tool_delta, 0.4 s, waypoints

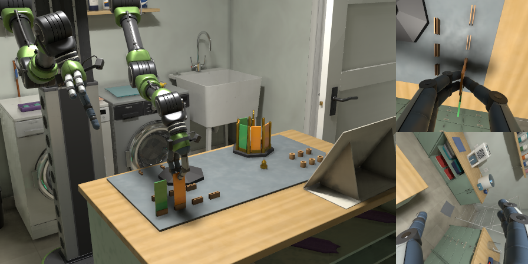R -277 279 1005, 40 59 -70, -6 -74 -67, 126, tips 0 -75 146, 12 74 147, -12 74 147. L -73 587 1285, -5 100 8, 55 10 -83, 0, tips 0 8 145, 12 -7 146, -12 -7 147. Base. Camera 1573, -1 32 95, 100 2 0

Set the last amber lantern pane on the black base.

R500500500500500500500i500500500m500500500 L500498478500500499500t500480489i500514493m500518491 B500500500
